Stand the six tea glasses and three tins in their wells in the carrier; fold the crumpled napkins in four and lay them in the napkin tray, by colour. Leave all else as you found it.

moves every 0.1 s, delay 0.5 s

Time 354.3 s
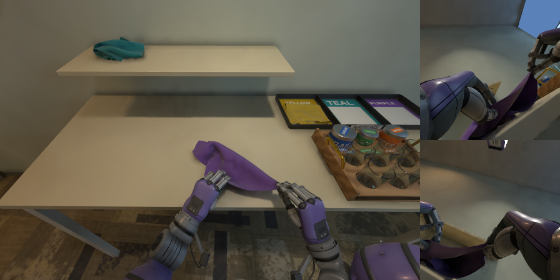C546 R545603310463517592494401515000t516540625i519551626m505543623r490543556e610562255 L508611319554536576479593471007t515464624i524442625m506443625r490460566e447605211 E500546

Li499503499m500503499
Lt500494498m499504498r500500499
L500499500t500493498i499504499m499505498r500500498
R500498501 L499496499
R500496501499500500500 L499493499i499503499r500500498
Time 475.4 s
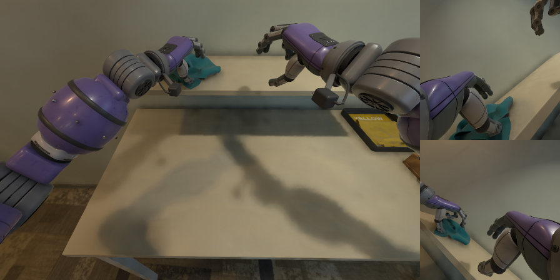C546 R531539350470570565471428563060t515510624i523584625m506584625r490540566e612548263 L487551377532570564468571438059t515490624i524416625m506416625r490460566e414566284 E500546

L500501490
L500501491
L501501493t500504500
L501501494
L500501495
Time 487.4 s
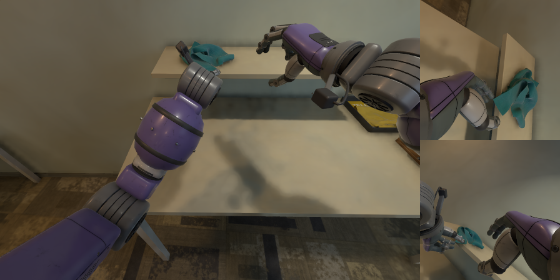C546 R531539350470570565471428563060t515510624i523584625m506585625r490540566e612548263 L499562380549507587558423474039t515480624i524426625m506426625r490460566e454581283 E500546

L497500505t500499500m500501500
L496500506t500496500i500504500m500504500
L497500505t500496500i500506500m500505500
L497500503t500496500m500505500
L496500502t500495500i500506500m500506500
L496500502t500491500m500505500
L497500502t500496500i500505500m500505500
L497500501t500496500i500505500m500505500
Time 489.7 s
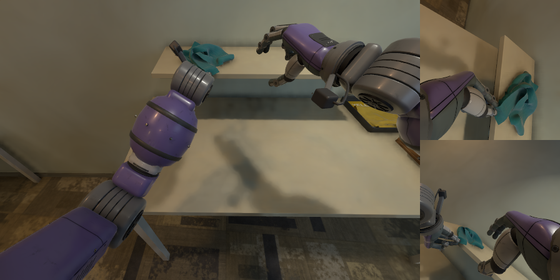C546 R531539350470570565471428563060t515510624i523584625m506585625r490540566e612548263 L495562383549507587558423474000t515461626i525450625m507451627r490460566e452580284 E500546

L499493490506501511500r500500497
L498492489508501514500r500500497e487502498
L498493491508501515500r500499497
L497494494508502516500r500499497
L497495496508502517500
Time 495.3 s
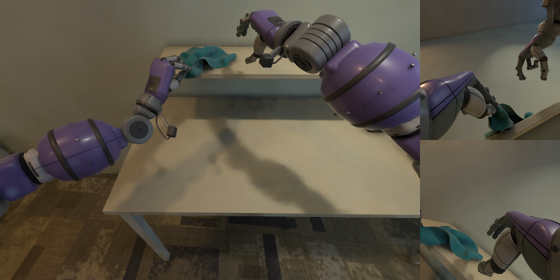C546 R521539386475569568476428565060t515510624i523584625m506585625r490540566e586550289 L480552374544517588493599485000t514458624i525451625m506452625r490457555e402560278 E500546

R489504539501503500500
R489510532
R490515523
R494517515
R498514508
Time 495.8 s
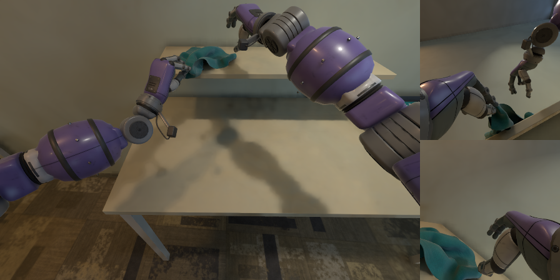C546 R515539408478569569479428566060t515510624i523584625m506585625r490540566e567543299 L480552374544517588493599485000t514458624i525451625m506452625r490457555e402560278 E500546

R500509504
hold
hold
hold
R500505500
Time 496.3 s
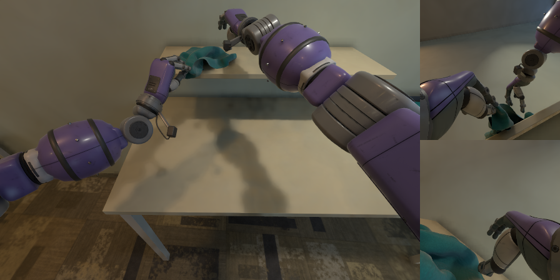C546 R511546422479569570480427566060t515510624i523584625m506585625r490540566e550537303 L480552374544517588493599485000t514458624i525451625m506452625r490457555e402560278 E500546

R500509500
R500510500
R500507500
hold
hold
hold
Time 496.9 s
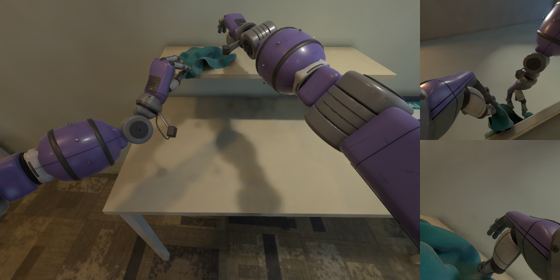C546 R511549422479568570481427566060t515510624i523584625m506585625r490540566e549538303 L480552374544517588493599485000t514458624i525451625m506452625r490457555e402560278 E500546

R500501500
R500502500
hold
R500501500
R502502499
R504502496
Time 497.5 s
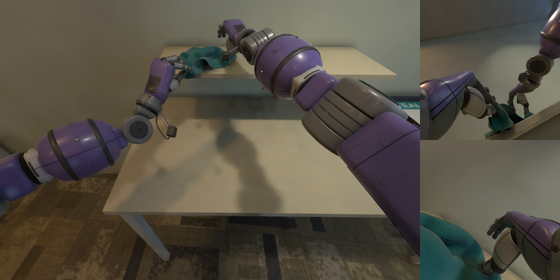C546 R511551422479568570481427566060t515510624i523584625m506585625r490540566e549539303 L480552374544517588493599485000t514458624i525451625m506452625r490457555e402560278 E500546

R507501493
R510501492
R512502490
R512502489t501498500
R512501490
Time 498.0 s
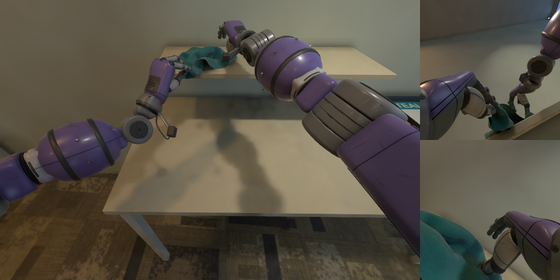C546 R511552422479568570480427565059t515510624i523584625m506585625r490540566e550540302 L480552374544517588493599485000t514458624i525451625m506452625r490457555e402560278 E500546

R512501490t500496501
R512501489
R511502489
R511502489t499495500
R511502489
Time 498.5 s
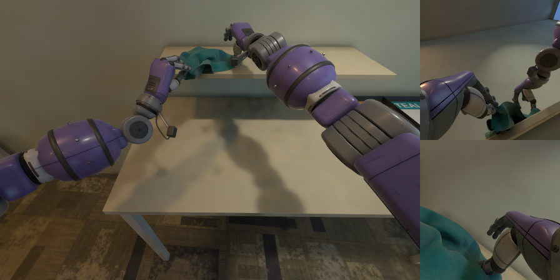C546 R516552417479568570481427565058t515512624i523584625m506585625r490540566e560547300 L480552374544517588493599485000t514458624i525451625m506452625r490457555e402560278 E500546

R511502489t499494499
R511502489t499493499
R510501488
R509501488t499493500
R510502488
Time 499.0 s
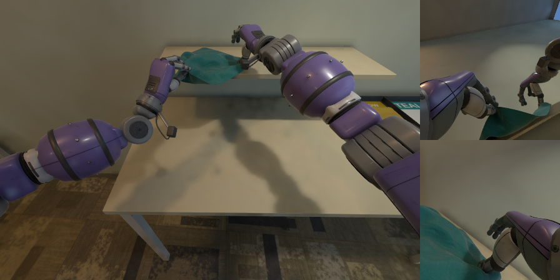C546 R523552410479568570481427565058t516512625i523584625m506585625r490540566e571553295 L480552374544517588493599485000t514458624i525451625m506452625r490457555e402560278 E500546

R509502488t499494500
R509502488
R509502488
R508502489
R507502490
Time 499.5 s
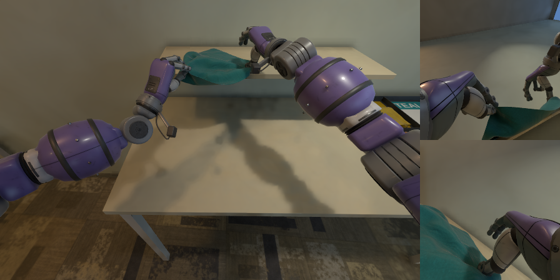C546 R528552404479568570481427565060t515510624i523584625m506585625r490540566e577555292 L480552374544517588493599485000t514458624i525451625m506452625r490457555e402560279 E500546

R506502491
R505502494
R503502497
R501502499
hold
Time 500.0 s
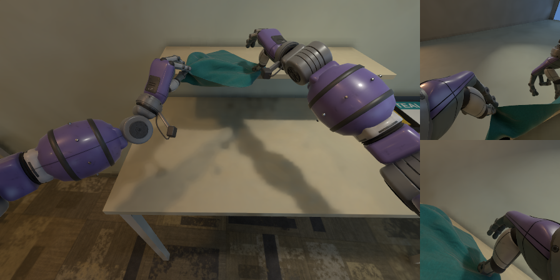C546 R533552397479568570481427565060t515509624i523584625m506585625r490540566e584558287 L480552374544517588493599485000t514458624i525451625m506452625r490457555e402560279 E500546

hold
R500501500t500495500
R500495499
R500488497
R499483489503499501500t500499500
R499482479506499502500t500503500
R499489472507499502500t500504500
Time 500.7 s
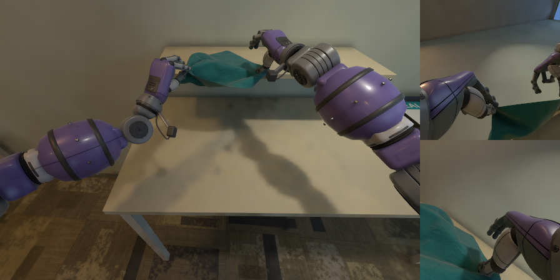C546 R535552395479568570481427565060t515509624i523584625m506585625r490540566e587559284 L480552374544517588493599485000t514458624i525451625m506452625r490457555e402560279 E500546

R498495469509499503500
R497500469510498503500
R495503470510498503500
R492508473512498504500t500501500 L500500500500499500500
R490512477514498505500
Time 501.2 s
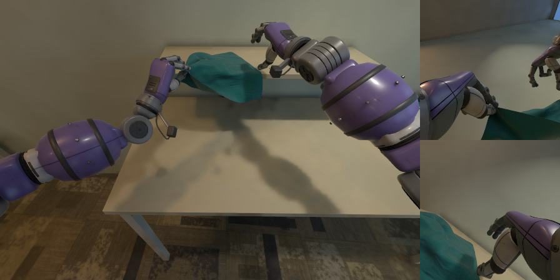C546 R535545390478565573481424562064t515506624i523584625m506585625r490540566e590559282 L480552374544517588493599485000t514458624i525451625m506452625r490457555e402560278 E500546

R489516479515498506500
R488518482515498506500
R487522488515499505500
R487526494513499504500
R487526498511499504500
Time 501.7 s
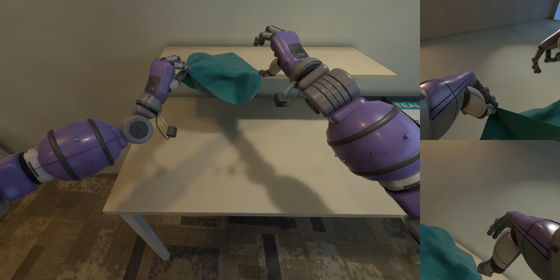C546 R532545374472549583484413546061t515509624i523584625m506585625r490540566e592574269 L480552374544517588493599485000t514458624i525451625m506452625r490457555e402560278 E500546

R489522501509499504500
R491518502506499503500
R493513502504500502500
R496507501503500501500
hold
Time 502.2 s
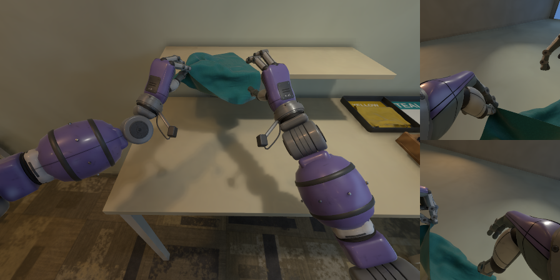C546 R525555366466520592493402519060t515509624i523584625m506585625r490540566e567598253 L480552374543517588493599485000t514458624i525451625m506452625r490457555e402561278 E500546

hold
hold
R504502501500499500500t500497500i500503500m500503500
R509505503
R515508504501498501500t500493500i500507500m500507500
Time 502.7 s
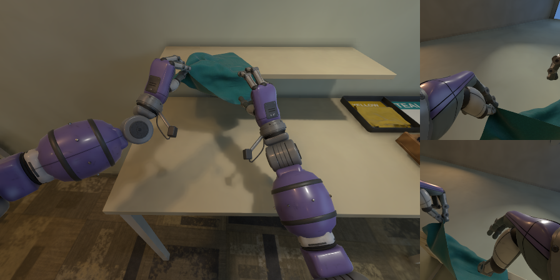C546 R521562366464510593496400509060t515509624i523584625m506585625r490540566e557601251 L480552374543517588493599485000t514458624i525451625m506452625r490457555e402561278 E500546

R518511505502497501500t500498500i500502500m500502500
R520512505502497501500t500494500i500506500m500506500
R520512506502497501500t500497500i500502500m500502500e507497505
R518511509502497501500t500492500i500507500m500508500
R515510513t500497500i500502500m500503500
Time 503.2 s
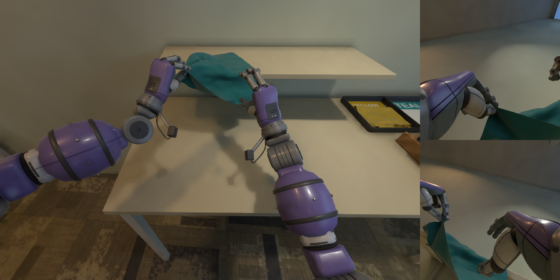C546 R524564367463509593496400509065t515507624i523587625m506587625r490540566e559601252 L480552374543517588493599485000t514458624i525451625m506452625r490457555e402561278 E500546

R512507515t500493500i500507500m500507500
R509506514t501497500i500503500m500503500
R506504512t501493499i500504500m500508500
R504502509t500494498i500506499m500507500
R502501505
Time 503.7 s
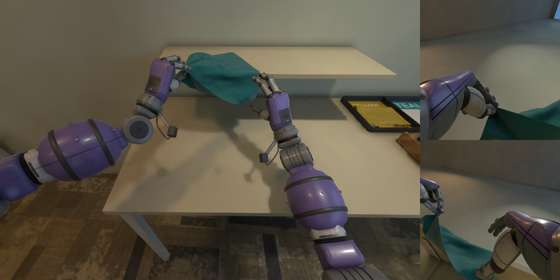C546 R534569371458505591498400505083t514498625i524595626m506596625r490540566e563598256 L480552374543517588493599485000t514458624i525451625m506452625r490457555e402560278 E500546

hold
Rt500499500
hold
hold
R499500502
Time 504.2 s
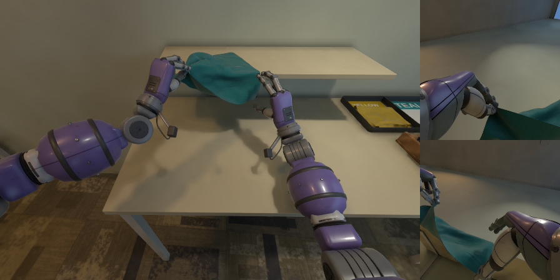C546 R537572377458505591498400504096t515490624i524602625m506604626r490540566e563596261 L480552374543517588493599485000t514458624i525451625m506452625r490457555e402561278 E500546

R498501505
R496501507
R496501508
R496500509
R496501510
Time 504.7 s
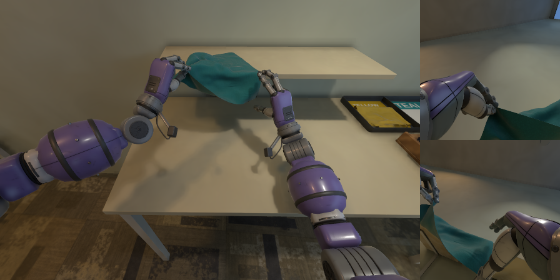C546 R538572377458505591498400505096t515488623i524606624m506606625r490540566e563596261 L480552374543517588493599485000t514458624i525451625m506452625r490457555e402561278 E500546

R496501510
R496500510
R496499510
R496498509t500502501i500498501m500497500
R498494505t500504501m500498500r500500499
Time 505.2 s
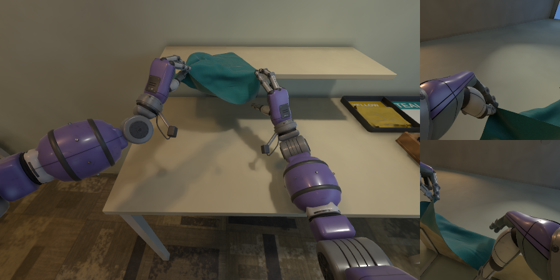C546 R536572381458505591498400505096t515488623i524606624m506606625r490540566e561593266 L480552374543517588493599485000t514458624i525451625m506452625r490457555e402561278 E500546

R500492500t500501501r500500499
R502493495t500505501i500495501m500495500r499500500
R502496492t500507501m500493500r500500501
R502498490t500506501i500495500m500495500
R502498490t500506500i500494500m500494500
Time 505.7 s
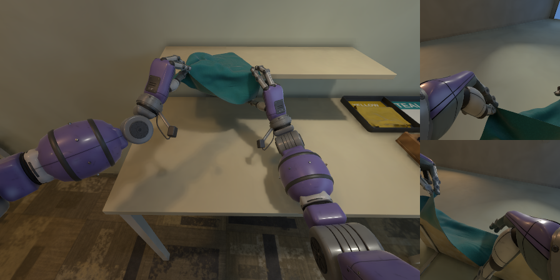C546 R534572386458505591498400504096t515488623i524605625m506605625r490540566e559591270 L480552374543517588493599485000t514458624i525451625m506452625r490457555e402561278 E500546

R503498490t500507500i500491500m500495500
R502497490i500495500m500493500
R502498490t500506499i500493500
R502498490t500509500m500493500
R502497490t500509500i500491500m500490500
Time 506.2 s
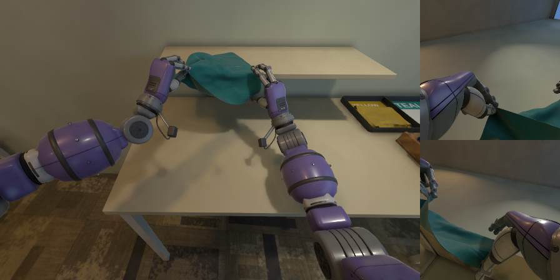C546 R534569384458505591498400505087t515496625i524598626m506598625r490540566e561592267 L480552374543517588493599485000t514458624i525451625m506452625r490457555e402561278 E500546

R501495491t500501500i500500499m500497500r500500499
R501495492i500501500m500499500
R500494492t500503500i500497500m500495500
R500494493t500509500i500489500m500489500
R500495495t500510500i500489500m500488500r500500501
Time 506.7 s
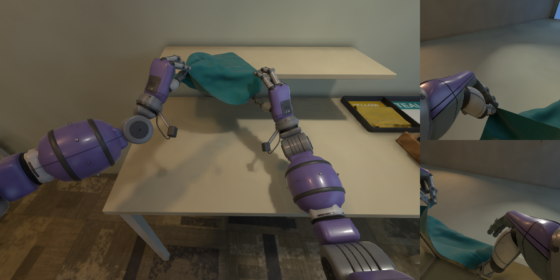C546 R535568378458505591498400505066t515507625i524587626m506589625r490540566e563595262 L480552374543517588493599485000t514458624i525451625m506452625r490457555e402561278 E500546

R500496496t500509500i500495500m500495500
R500497497t500503500i500495500m500497500
Rt500503500
R500499500t500504499i500496499m500496499r500500499
Rt500502500i500499500m500499500
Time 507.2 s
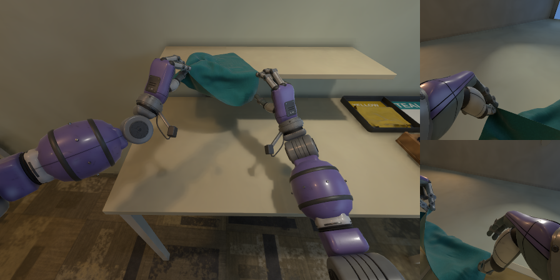C546 R536564373458505591498400505047t515515625i524578626m506577626r490540566e566597258 L480552374543517588493599485000t514458624i525451625m506452625r490457555e402561278 E500546

hold
Rt500499500
Rr500500501
R500495500t500498500i500502500m500502500 L500500501
R500488501t500501500i500500499m500501500
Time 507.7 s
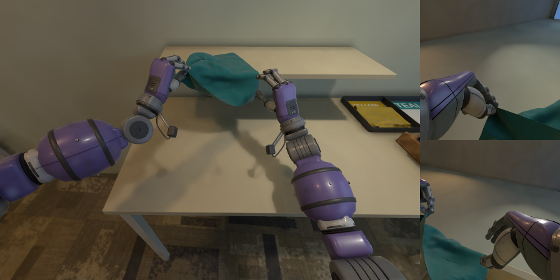C546 R536563372458505591498400505034t515522625i524571625m506571625r490540566e566597257 L480552374543517588493599485000t514458624i525451625m506452625r490457555e402561278 E500546

R499479503t500496500i500504500m500504500 L501500501
R498472505t500500499i500501500m500501500 L500501502
R498473507498500499500t500495500i500505500m500505500 L500502503
R497478509494501497500t500499500i500501500m500501500 L500502502
R496483511490502496500t500495500i500505500m500504500 L500502502
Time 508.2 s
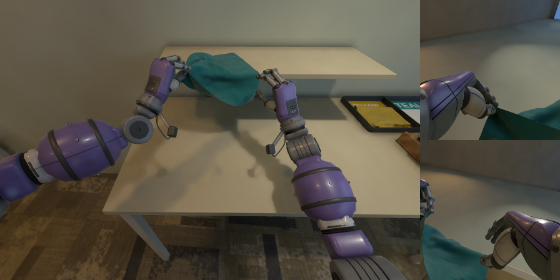C546 R536562372458505591498400505035t515521625i524572626m506572625r490540566e567596258 L480552374543517588493599485000t514458624i525451625m506452625r490457555e402561279 E500546

R496489513487503495500t500499500i500500501m500499500 L500502503
R495492514485503494500t500495500i500504500m500504500 L501502503
R495493515484503494500t500499500i500499500m500500499 L501502503
R496494515484504494500t500496500i500504500m500505500 L500502502
R495494516485504494500t500501500i500501500m500501500 L499501502
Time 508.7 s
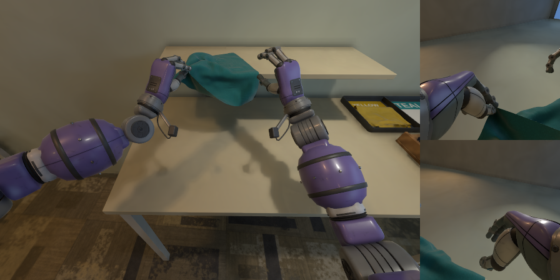C546 R535550376459510591496400509042t515518624i524576625m506576626r490540566e573592262 L480552375543517588493599485000t514458624i525451625m506452625r490457555e403561279 E500546

R495495516485503494500t500496500i500505500m500504500 L499501502
R496495516484503494500t500499500i500500499m500499500e512450523 L500502503
R496495516484503494500t500495500i500504500m500504500e506452522 L500502503
R496495516485503494500i500503500e498458521 L500501502
R496501515488503495500e492471517 L500501501
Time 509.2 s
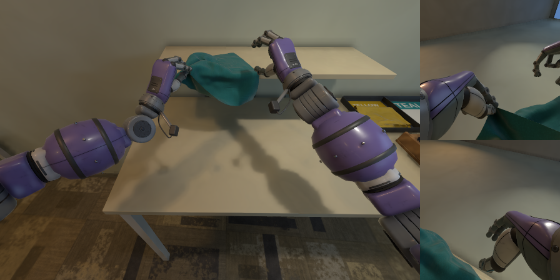C546 R532546384467538586487408536049t515515624i524578626m506579625r490540567e588574273 L480553377544517588493599485000t514458624i525451625m506452625r490457555e404561280 E500546

R496507516 L500501501
R496513512 L500502501
R498514507 L500501502
R499509502 L500500501
hold
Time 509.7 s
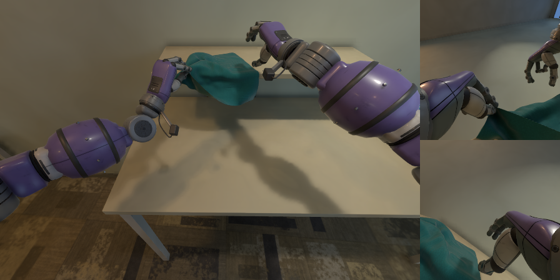C546 R530545393478566572481425563059t515510624i524584626m506584625r490540567e591548286 L480554378543517588493599485000t514458624i525451625m506452625r490457555e405561280 E500546

hold
R500500500
hold
R500501500
R500502500
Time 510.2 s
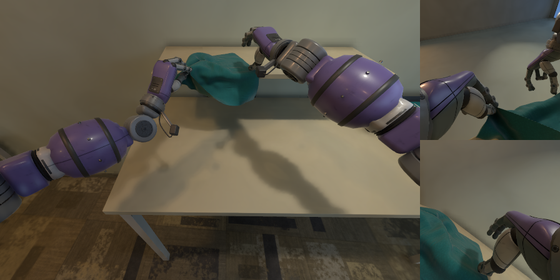C546 R529551397480568570481427565060t515509624i524584625m506584625r490540567e587550288 L480555379543517588493599485000t514458624i525451625m506452625r490457555e405561281 E500546

R500502500
hold
R501501501t500506500i500495500m500494500
R502501503t500512500i500489500m500489500
R504501506t500505500i500498500m500498500r500500499
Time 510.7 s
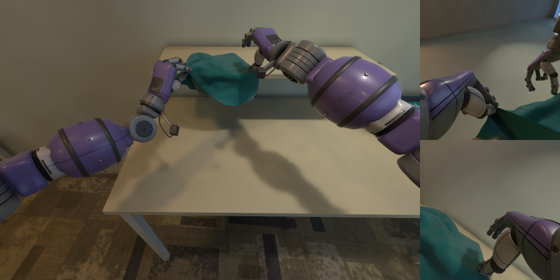C546 R529551397480568570481427565060t515509624i524584625m506584625r490540567e587550288 L480555379543517588493599485000t514458624i525451625m506452625r490457555e405561281 E500546

R506500509i500499500m500499500
R506501510t500499500i500498500m500499500
R506501510t501505499i500494499m500495499r500500499
R507501510t501500500i500499500m500499500r500500501
R508501510t500499500i500502500m500502500r500500501
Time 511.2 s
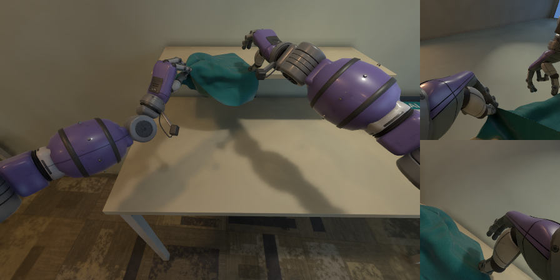C546 R530552398480568570481427565045t515517624i524577626m506577625r490540566e587550288 L480555379543517588493599485000t514458624i525451625m506452625r490457555e405561281 E500546

R508502510t500496500i500505500m500504500
R507501510i500503500m500503500
R507501510t500496500i500503500m500503500
R507501510i500502500
R507501510t500496500i500503500m500503500
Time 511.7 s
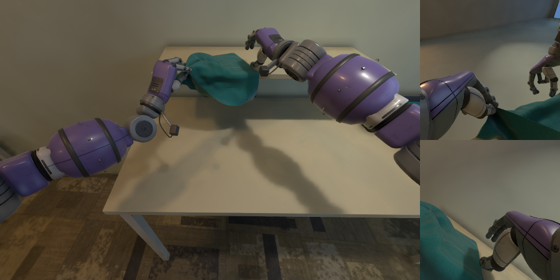C546 R533552403480568570481427565041t515519624i524574625m506575625r490540565e586548290 L480555379543517588493599485000t514458624i525451625m506452625r490457555e405561281 E500546

R507502510t499496500
R507502510t499494500i500503500m500503500
R506502509t499493500
R505502507t498492500i500502500m500502500
R504502506t498492500
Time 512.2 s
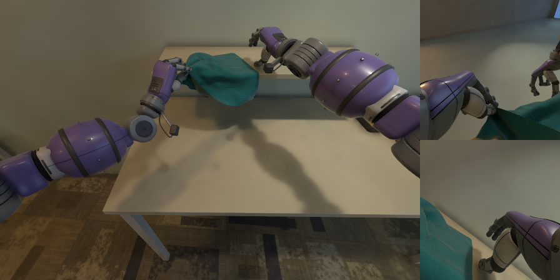C546 R537553409480568570481427565051t516514624i524580625m506580625r490540566e583544292 L480555379543517588493599485000t514458624i525451625m506452625r490457555e405561281 E500546

R503503504t497491500
R502503502
Rt497492500
Rt497491500
hold
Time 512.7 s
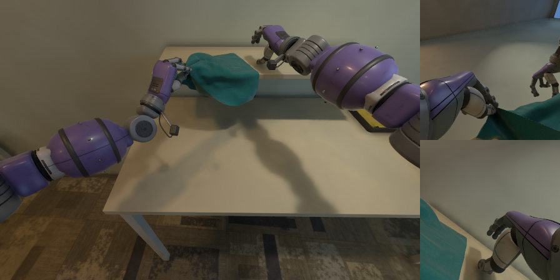C546 R540553413479568570481427565056t516513624i524584625m507584625r490540566e581540294 L480555379543517588493599485000t514458624i525451625m506452625r490457555e405561281 E500546

R501501500t496491500
R501496498
R497492494t497491500
R490492488
R484493483t501503500
R483495481t502506500 L500500500
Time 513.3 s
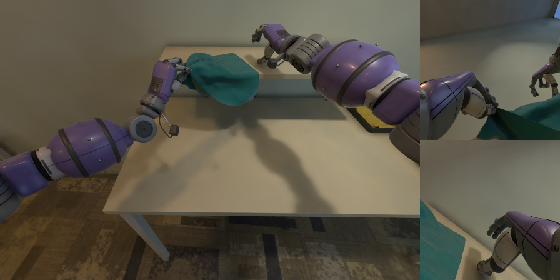C546 R540552414479568570481427565059t515510624i524584625m507584625r490540566e581539295 L480555379543517588493599485000t514458624i525451625m506452625r490457555e405561281 E500546

R484496480t502506500
R484496480t502504500
R485498482t501502500
R488502486
R491507490
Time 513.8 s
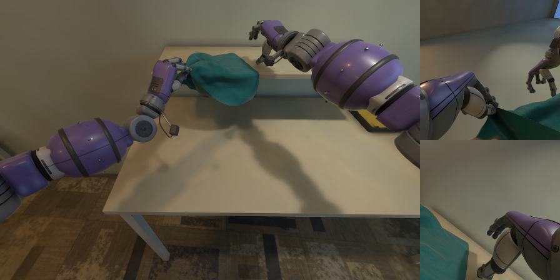C546 R536549408480568570481427565065t513504625i524584625m507584625r490540566e583542292 L480555379544517588493599485000t514458624i525451625m506452625r490457555e405561281 E500546

R495509495
R498508498
hold
hold
hold
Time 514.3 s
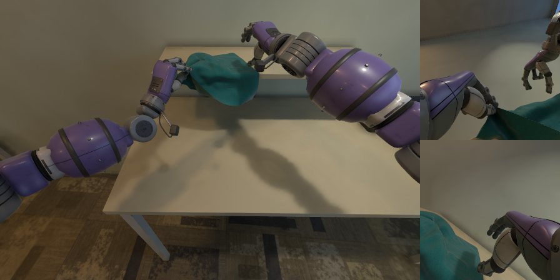C546 R528548399480568571481427565060t515509624i524584625m507584625r490540566e586548289 L480555379543517588493599485000t514458624i525451625m506452625r490457555e405561281 E500546

R500501500
R500503500
R500505500
R500504500
R500502500
R500503500
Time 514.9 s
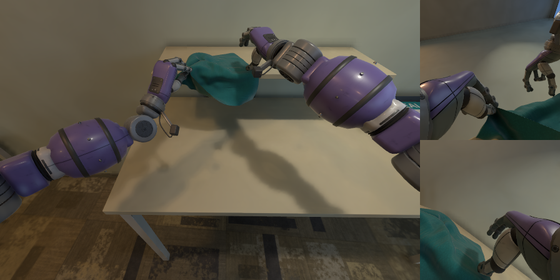C546 R527551398480568570481427565060t515509624i524584625m507584625r490540566e586550289 L480555379543517588493599485000t514458624i525451625m506452625r490457555e405561281 E500546

hold
Rt500498500
Rt500497500
hold
Rt500496500
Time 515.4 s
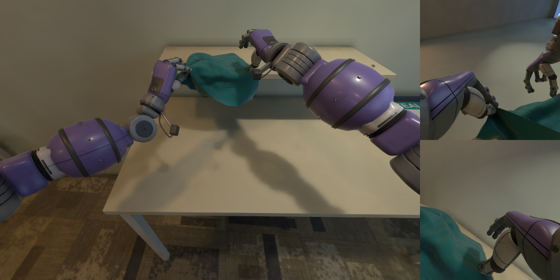C546 R527552397480568570481427565058t515511624i524584625m507584625r490540566e586552288 L480555379543517588493599485000t514458624i525451625m506452625r490457555e405561281 E500546

hold
Rt500495500
hold
R501502503t500494500
R503502505
R505503508
